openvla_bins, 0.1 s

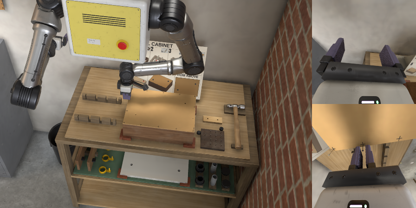R -153 -43 1776, -5 69 73, -11 72 -69, 12. L -505 -343 1698, 5 -56 83, 99 16 4, 94. Base. Camera 1416, 5 -69 -73

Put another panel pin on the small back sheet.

128 125 125 128 128 128 32 128 128 128 128 128 128 255 128 128 128
